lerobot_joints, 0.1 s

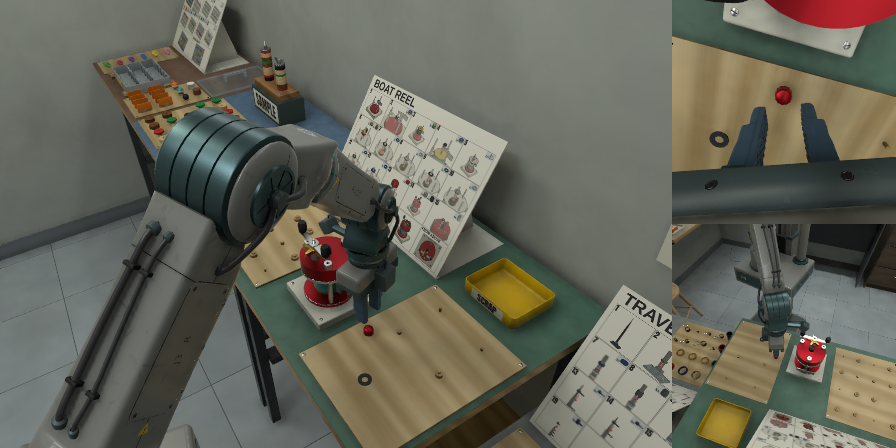R joints -28 39 13 96 -11 47 -77, 490 327 62, 0 0 -100, 85 53 0, 29. Torso joints 481. Camera 266 -257 731, 23 76 -61, 94 -33 -5
{"j1.pos": -28.2, "j2.pos": 38.5, "j3.pos": 12.5, "j4.pos": 96.2, "j5.pos": -10.6, "j6.pos": 46.7, "j7.pos": -76.8, "grip.pos": 26, "t1.pos": 480.9}

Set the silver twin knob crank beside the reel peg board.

{"j1.pos": -28.0, "j2.pos": 35.3, "j3.pos": 13.4, "j4.pos": 94.4, "j5.pos": -9.7, "j6.pos": 52.0, "j7.pos": -76.8, "grip.pos": 26, "t1.pos": 480.9}
